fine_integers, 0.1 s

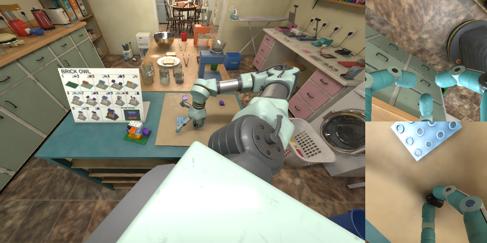R 260 -446 893, 1 3 -100, -44 -90 -3, 79, tips 0 -111 126, 20 8 150, -6 7 146. L 360 425 1094, -1 0 -100, 21 -98 0, 27, tips 0 22 133, 18 -11 133, -18 -10 133. Base. Head -54 50. Camera 69 -62 1434, 38 -52 -77, -81 -59 0
25989,-44582,89281,-30316,7052,-106,7910,0,-11148,12645,2003,790,15045,-609,747,14583,36036,42497,109355,-31225,-3317,83,2669,0,2172,13284,1850,-1081,13269,-1809,-1047,13253,0,0,0,-9407,8735

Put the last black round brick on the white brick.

25747,-44991,89543,-28282,6584,-756,6398,0,-11110,12643,956,532,14700,207,808,14239,36007,42484,109354,-31224,-3315,84,2656,0,2166,13283,1835,-1025,13262,-1817,-1054,13246,-5,3,6,-9406,8735
